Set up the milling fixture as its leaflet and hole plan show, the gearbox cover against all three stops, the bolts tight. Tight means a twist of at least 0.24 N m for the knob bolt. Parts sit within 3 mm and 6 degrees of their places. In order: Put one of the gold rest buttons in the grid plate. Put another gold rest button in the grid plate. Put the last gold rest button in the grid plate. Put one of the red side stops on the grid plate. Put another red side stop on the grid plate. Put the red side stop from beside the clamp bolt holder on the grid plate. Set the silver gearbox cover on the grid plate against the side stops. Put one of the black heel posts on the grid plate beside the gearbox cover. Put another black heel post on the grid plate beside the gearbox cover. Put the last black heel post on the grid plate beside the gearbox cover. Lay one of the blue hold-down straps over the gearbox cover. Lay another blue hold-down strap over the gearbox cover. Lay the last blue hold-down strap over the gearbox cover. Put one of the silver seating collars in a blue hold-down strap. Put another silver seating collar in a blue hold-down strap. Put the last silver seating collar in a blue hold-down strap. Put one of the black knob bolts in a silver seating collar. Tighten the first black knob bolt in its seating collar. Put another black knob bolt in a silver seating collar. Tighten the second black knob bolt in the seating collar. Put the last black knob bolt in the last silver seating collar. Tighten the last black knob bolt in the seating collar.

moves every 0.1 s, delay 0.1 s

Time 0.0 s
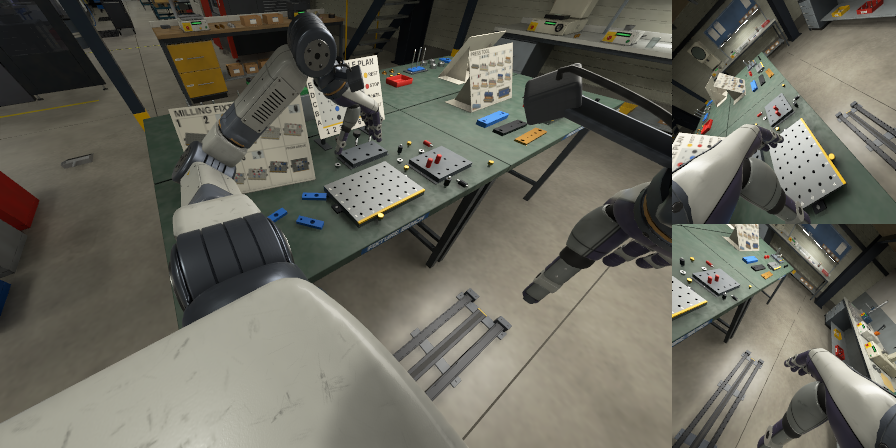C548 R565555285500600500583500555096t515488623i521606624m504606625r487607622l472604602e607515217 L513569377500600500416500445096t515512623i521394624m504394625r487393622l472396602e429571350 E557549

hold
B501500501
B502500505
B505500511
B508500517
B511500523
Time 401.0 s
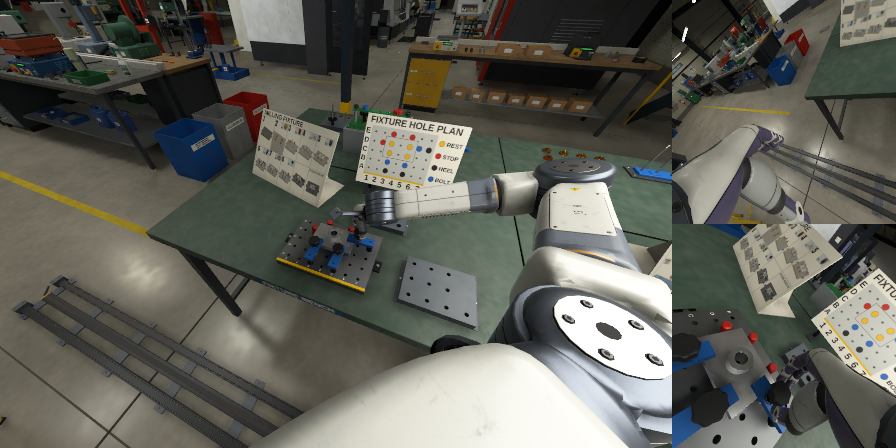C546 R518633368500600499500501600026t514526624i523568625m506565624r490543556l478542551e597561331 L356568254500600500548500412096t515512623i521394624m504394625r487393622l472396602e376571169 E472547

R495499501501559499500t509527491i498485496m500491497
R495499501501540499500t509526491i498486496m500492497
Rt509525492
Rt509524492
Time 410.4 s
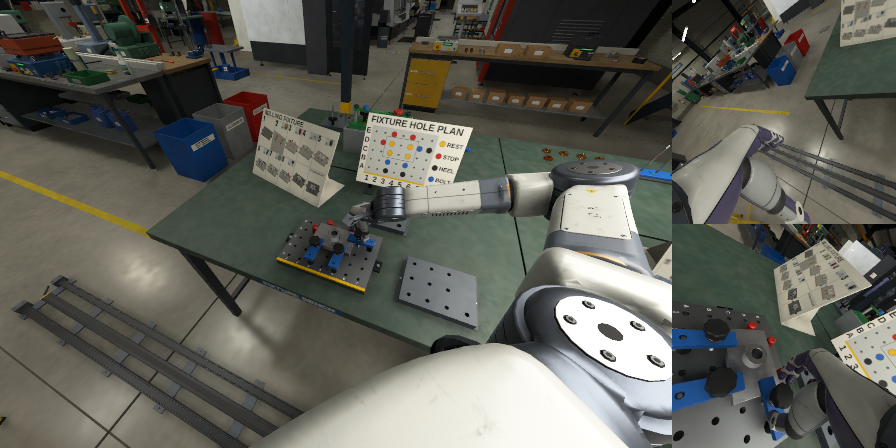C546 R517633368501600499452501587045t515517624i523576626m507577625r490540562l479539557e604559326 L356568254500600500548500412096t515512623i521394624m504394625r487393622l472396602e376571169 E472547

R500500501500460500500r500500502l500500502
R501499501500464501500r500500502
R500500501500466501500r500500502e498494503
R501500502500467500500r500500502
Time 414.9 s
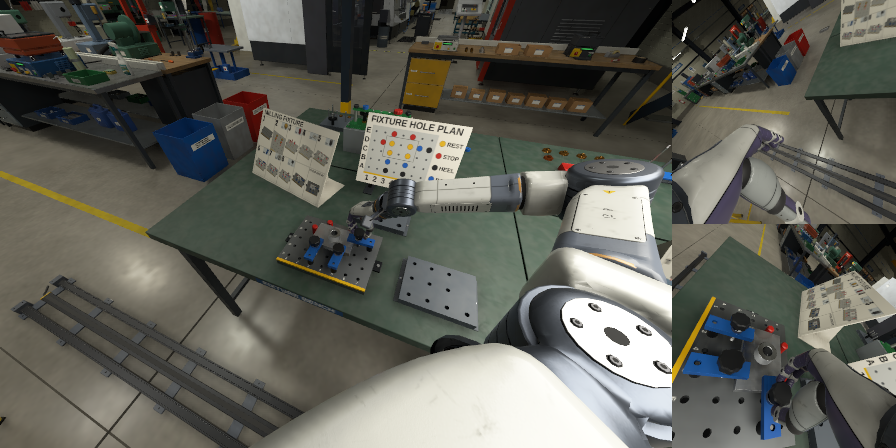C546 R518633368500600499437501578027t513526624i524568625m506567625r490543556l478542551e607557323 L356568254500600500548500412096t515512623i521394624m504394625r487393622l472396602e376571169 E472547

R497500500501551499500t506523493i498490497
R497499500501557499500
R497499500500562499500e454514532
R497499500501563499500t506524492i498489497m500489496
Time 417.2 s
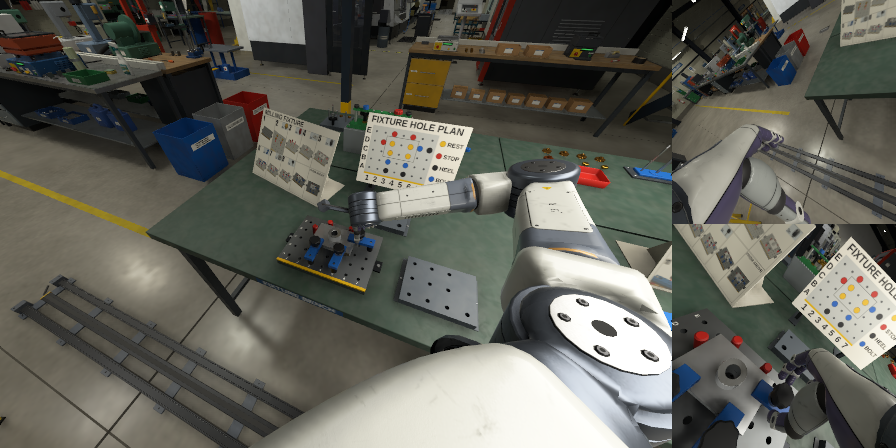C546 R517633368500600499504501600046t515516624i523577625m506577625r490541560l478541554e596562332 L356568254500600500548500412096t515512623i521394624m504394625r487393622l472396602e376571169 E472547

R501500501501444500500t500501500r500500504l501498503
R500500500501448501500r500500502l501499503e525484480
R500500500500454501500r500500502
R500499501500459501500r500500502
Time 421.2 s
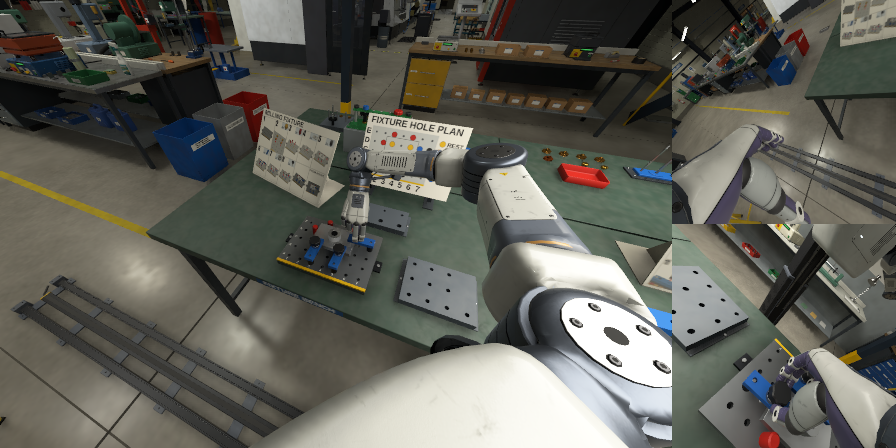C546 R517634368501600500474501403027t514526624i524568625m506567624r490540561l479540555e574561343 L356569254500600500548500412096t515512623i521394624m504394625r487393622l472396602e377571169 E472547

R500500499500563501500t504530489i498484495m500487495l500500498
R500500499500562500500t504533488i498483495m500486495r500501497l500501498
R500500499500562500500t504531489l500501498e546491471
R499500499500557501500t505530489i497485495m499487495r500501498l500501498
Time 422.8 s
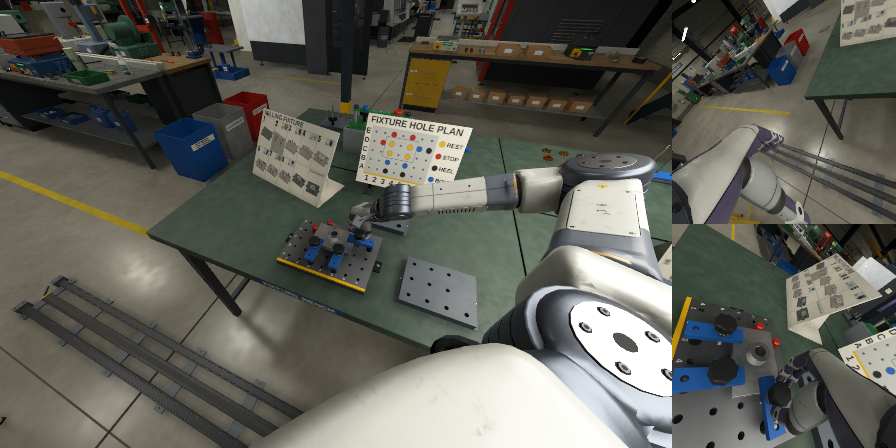C546 R518634368500600499453501588027t513525624i524568625m506566625r490543556l478542551e605555325 L356569254500600500548500412096t515512623i521394624m504394625r487393622l472396602e376572169 E472547

R497500499501560499500t507528490i498486496m500489496e459508531
R496500500501561499500t507530490i498485496m500488496
R496500500501562499500t507530489m500488495e447510531
R496499500500557499500e451509525
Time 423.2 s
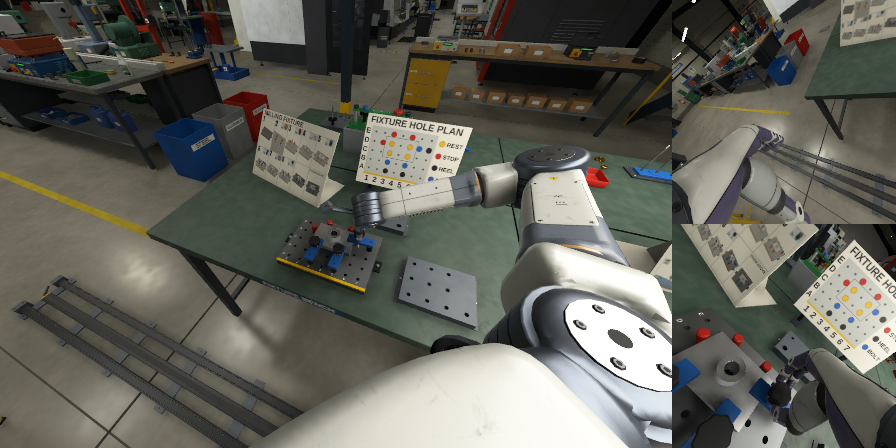C546 R518634368499600499538501593026t513525624i524568625m505566625r490543556l478542551e587559337 L356568254500600500548500412096t515512623i521394624m504394625r487393622l472396602e376571169 E472547

R497499501500537499500t508529490
R497499501500516499500t508527491i497486496m501489496
Rt508525492m501489496
Rt507524492i497487496m501490496
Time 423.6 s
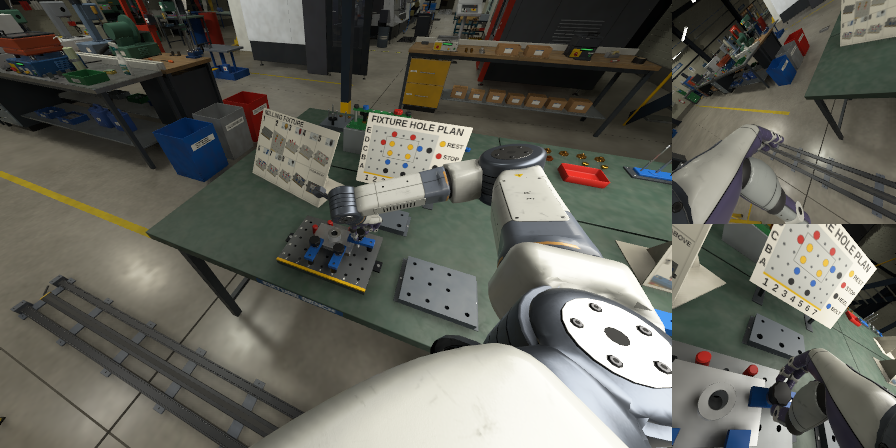C546 R518634368499600500566501575027t514526624i524568625m506566625r490543556l478542551e580560341 L356568254500600500548500412096t515512623i521394624m504394625r487393622l472396602e376571169 E472547

Rt506522494i498488497m500492497
hold
Rt506522493
hold
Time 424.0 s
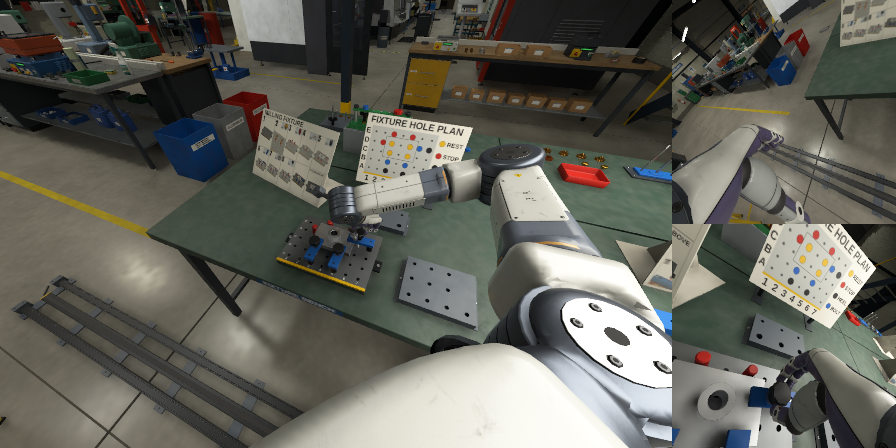C546 R518634368499600500566501575027t515526624i523569625m505567625r490543556l478542551e580560341 L356568254500600500548500412096t515512623i521394624m504394625r487393622l472396602e376571169 E472547

Rt505516496i499491498m500494498
R497500502t502505499i500497499m500498499
R497501502500496500500t500499500i500501500m500501500
R497501502500477500500t500497500i500503500m500503500
R497501502500456500500t501495500i500505500m500505500
R499500500500441500500t501491500i500508500m501508500r500498504l501498502e544488477
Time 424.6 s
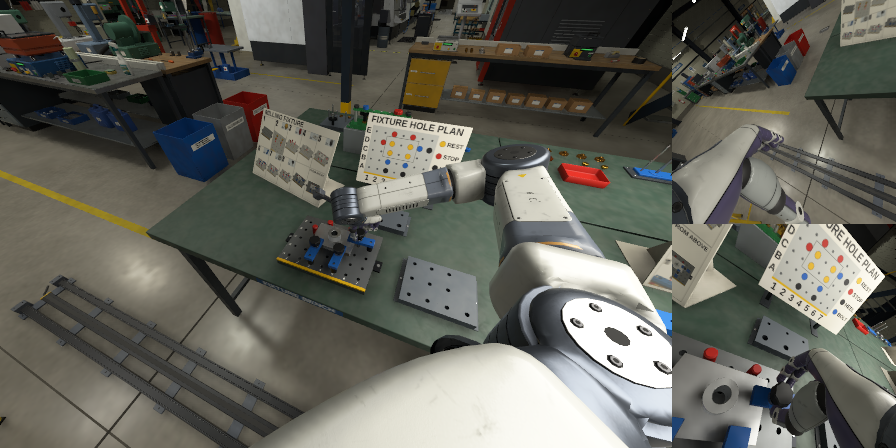C546 R518634368499600499553501585032t514523624i524571625m505570625r490543556l478542551e582560340 L356568254500600500548500412096t515512623i521394624m504394625r487393622l472396602e377571169 E472547

R501499499500438500500t501494500i500505500m501508500l500499503
R501499499501437500500t500497500i500502500m501504500r500498507l501498506
R501500499501439500500r500500504l500500504
R500500500501447501500r500500503l500500502e527491478
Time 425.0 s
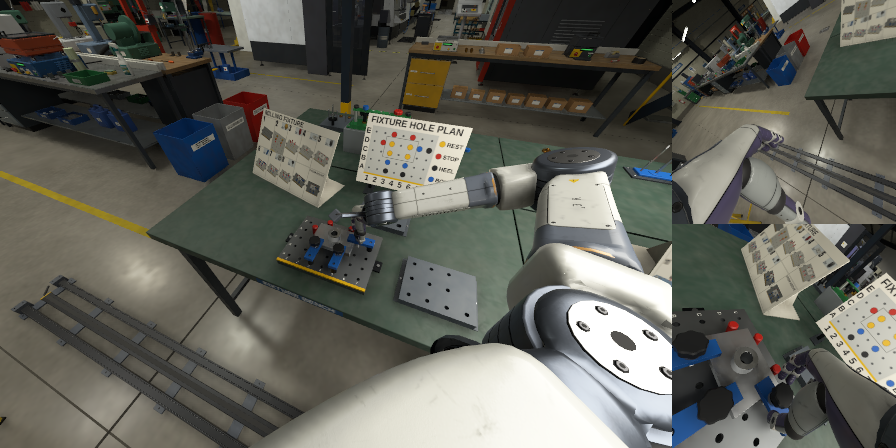C546 R517634368500600499475501597045t515517624i524577625m506578625r490541561l478540555e598556331 L356568254500600500548500412096t515512623i521394624m504394625r487393622l472396602e376572169 E472547

R500500501500455501500m500499500r500500502l500500502
R500499501500461501500
R501500500500464500500r500500502
R501499501500467501500r500500502l500500501
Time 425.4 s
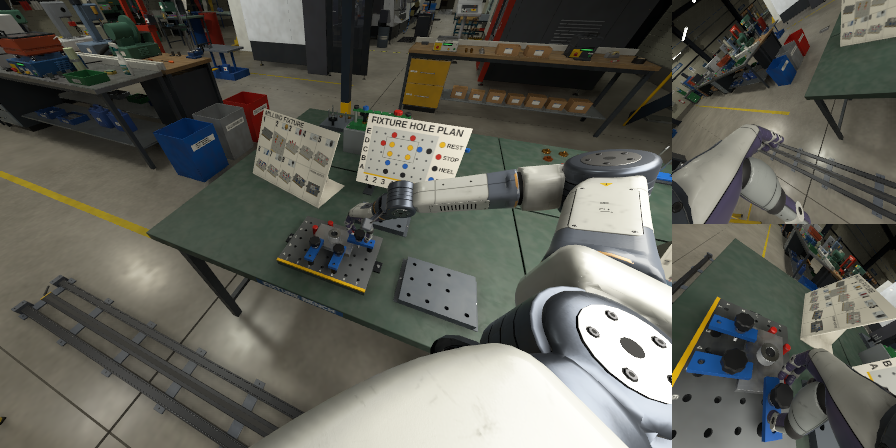C546 R517635368501600499425501567045t515517624i524577625m506576625r490541564l478540558e606554325 L356569254500600500548500412096t515512623i521394624m504394625r487393622l472396602e377572169 E472547

R501500501500469500500
R500500501500469500500r500499501l500500501
R499500500500467500500e494509505 Le499500500
R499500500500464500500l501499501e492516506
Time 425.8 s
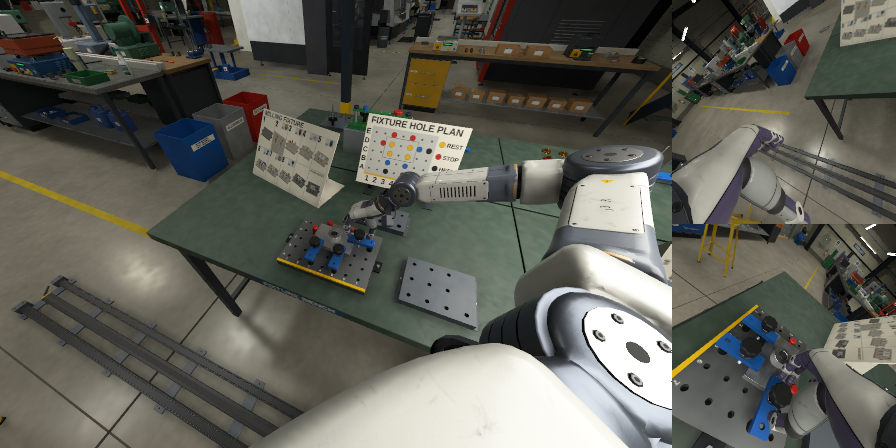C546 R518634368501600500405501531045t515517624i524577625m506576625r490540566l478540559e605552325 L356569254500600500548500412096t515512623i521394624m504394625r487393622l472396602e377572169 E472547

R499500499500462501500
R500500500500457501500e483516513
R500500500500448501500
R499500500500441500500
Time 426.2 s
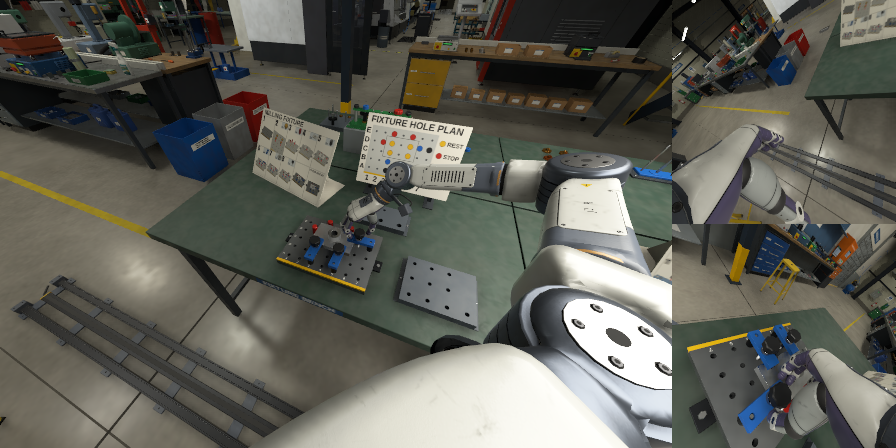C546 R518634368501600500402501479045t515517624i524577625m506576625r490540566l479539560e601557328 L356568254500600500548500412096t515512623i521394624m504394625r487393622l472396602e376571169 E472547

R499500500500439500500e454508529
R499500500500438499500
R500500500500438499500
R500500500500438499500e450499521
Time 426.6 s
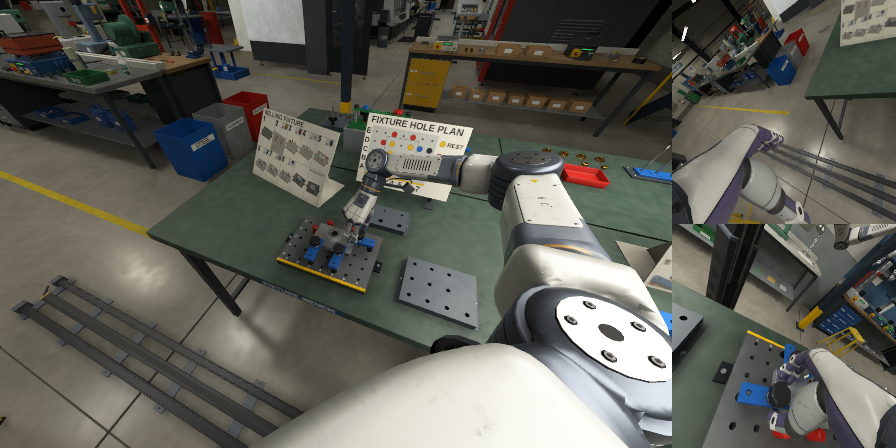C546 R517634368499600501446500416045t515517624i524577625m506576625r490540566l479539560e586562337 L356569254500600500548500412096t515512623i521394624m504394625r487393622l472396602e377571169 E472547

R500501500500438499500e452493518
R500500501500450498500
R501500501501471498500
hold
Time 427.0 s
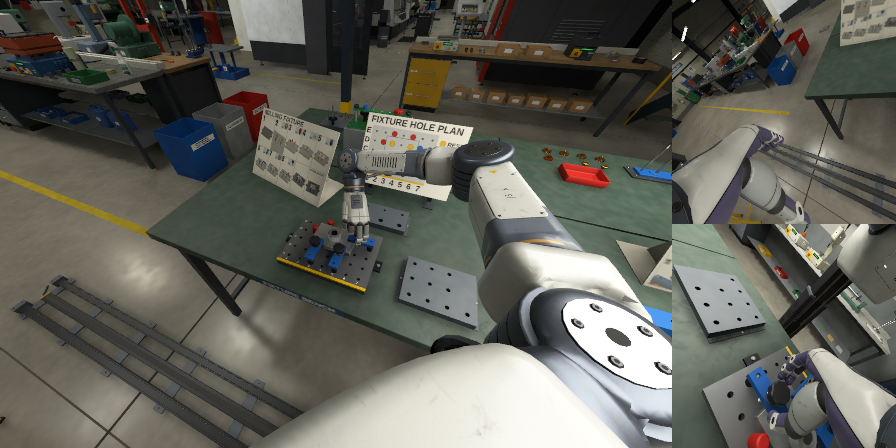C546 R517633368499600499516500401045t515517624i524577625m506576625r490540566l479539560e569560344 L356568254500600500548500412096t515512623i521394624m504394625r487393622l472396602e377571169 E472547

hold
hold
Rt500506500i500494500m500494500
Rt500503500i500498500m500499500
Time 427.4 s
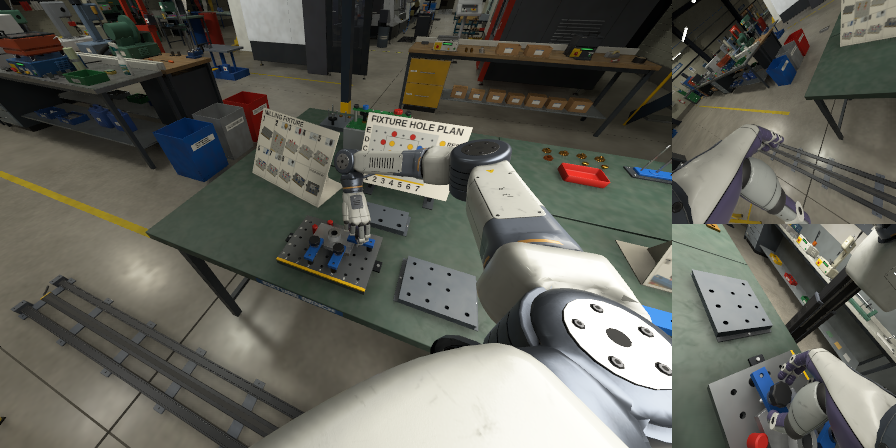C546 R517634368500600501519500402043t515518624i524575625m506575625r490540566l479539560e567560344 L356568254500600500548500412096t515512623i521394624m504394625r487393622l472396602e376571169 E472547

Rt501515498i499493499m500494499r500500498l500501498
Rt500504500i500495500m500495500r499500500l500501500
R500500500t500503500m500496500l500500501
Rt500496500i501501500m500496500r500500501l500500501
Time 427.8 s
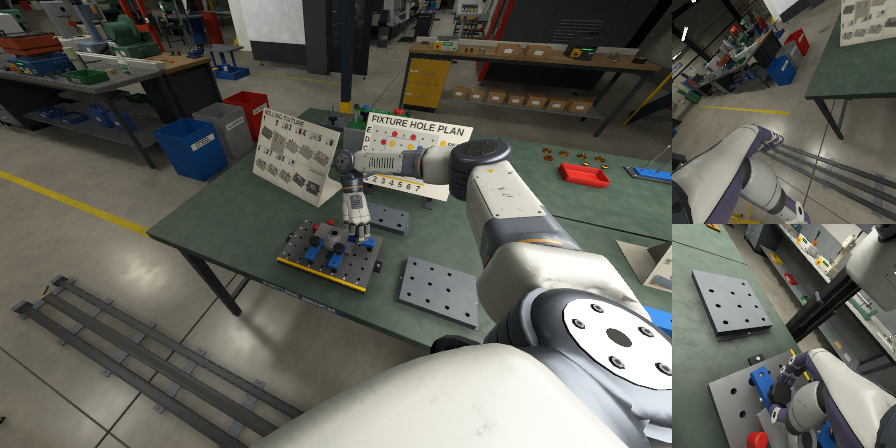C546 R518634368500600501519501402031t515524624i523571625m506570625r490540565l479540559e568560344 L356568254500600500548500412096t515512623i521394624m504394625r487393622l472396602e376571169 E472547

R500500500500504500500t500504499i500497499m500498499
R500500500500523500500t502519495i499491497m500492497r500501498l500500498
R500500501500544500500t503531490i498484496m500487495r500500497l501500497e527501492
R501500500500558500500t502524493i498487497m500489496
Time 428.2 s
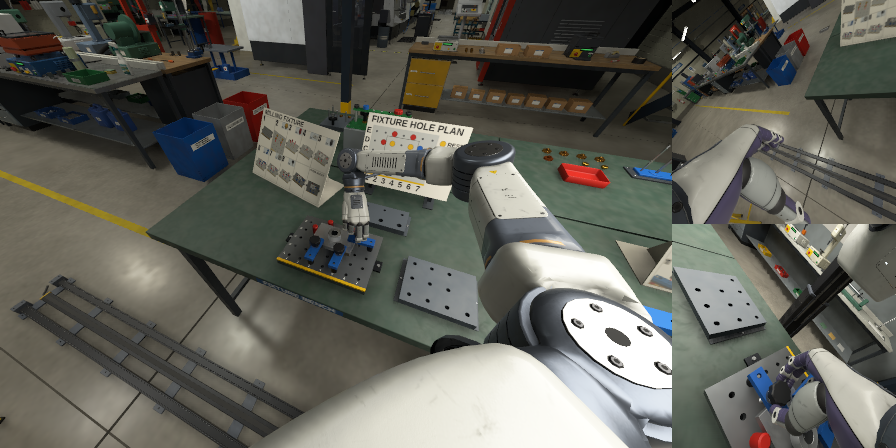C546 R518634368501600501502501400028t515525624i524569625m506567624r490540565l479539559e569560344 L356568254500600500548500412096t515512623i521394624m504394625r487393622l472396602e377571169 E472547

R501500499500561501500t503526491i498485496m499488496r500500497l501501497
R501500499500562501500t504529489i497484495m499487495r500500497e551497477
R500500499500562501500t506533487i497483495m499486494l500500498
R500500499500563501500r500500497l500500498
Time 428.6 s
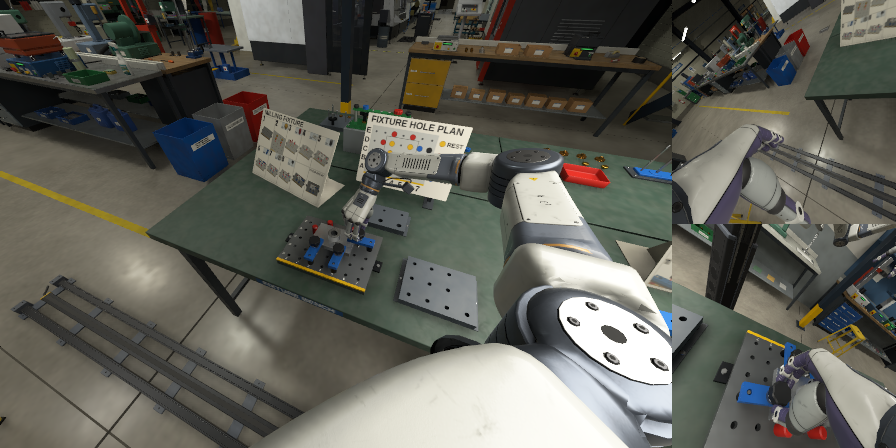C546 R517634369501600500430501429026t513526624i524568625m505566624r490540561l479540555e585560338 L356568254500600500548500412096t515512623i521394624m504394625r487393622l472396602e376571169 E472547

R499500499500561501500l500500498e543490471
R499500499500554501500m500487495r500501497l500501498
R499500498500545500500t506531488m500488495l500501498e522487483
R498500498501539500500t506529490i498485496m501489496r500501498l500501498
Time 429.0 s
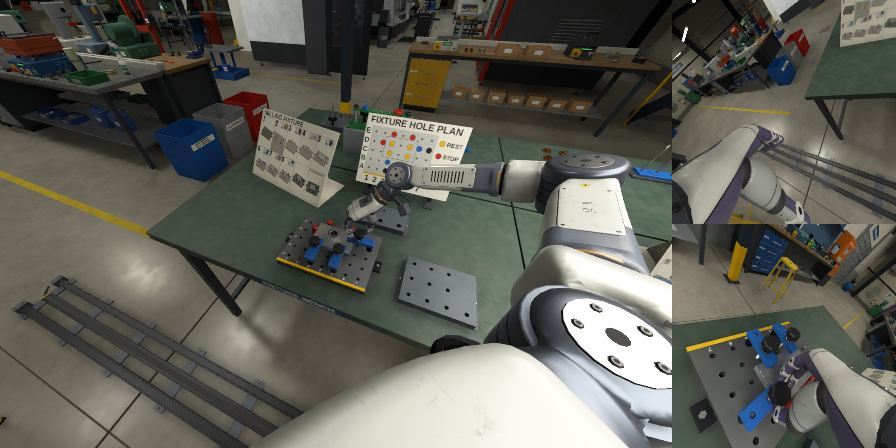C546 R518634369501600499400501503026t513526624i524569625m505566624r490541558l478541553e603556327 L356568254500600500548500412096t515512623i521394624m504394625r487393622l472396602e376571169 E472547

R498500498501536500500t506527491m501490496
R498500498501534501500t506526491i498487496r500501499l500501499
R498500498500533501500t506524492m500491497e504496497
R498500498500532500500t507523493i499489497m500492497r499501499
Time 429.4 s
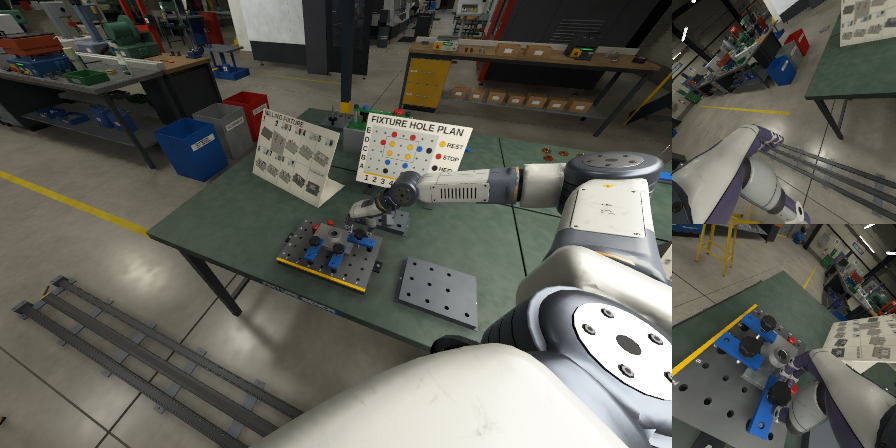C546 R518634369501600500409501542027t513526624i524568625m506566624r490541557l478542551e606554324 L356569254500600500548500412096t515512623i521394624m504394625r487393622l472396602e376571169 E472547

R497500498500534500500r499501499
R497500498500536500500t507526491i498487496m500490496
R497500498501538500500r500501500
R497500499501545500500t508527490
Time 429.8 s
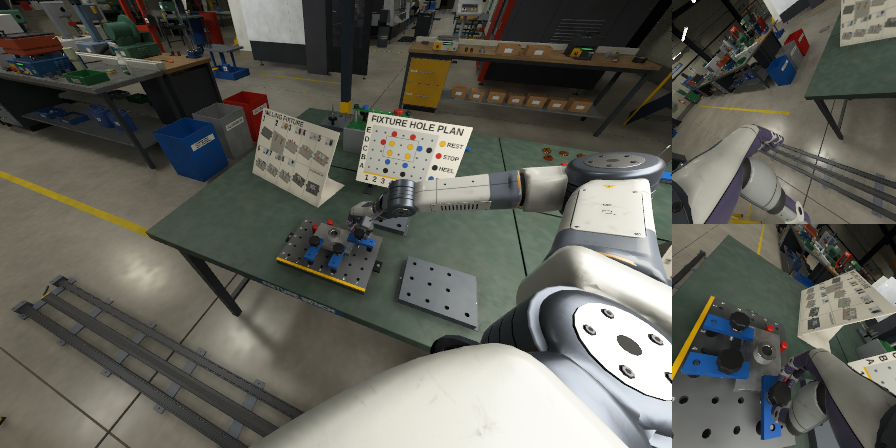C546 R518634368500600499437501578027t513526624i524568625m506566624r490542556l478542551e606554324 L356568254500600500548500412096t515512623i521394624m504394625r487393622l472396602e376571169 E472547

R496500499501553500500t508530490i498485496m500489496e471506524
R496500499500560500500t508531488i498484495m500488495e462507530
R496500500500562500500t508532488e452508533
R496500500500562499500t508531488e449511531
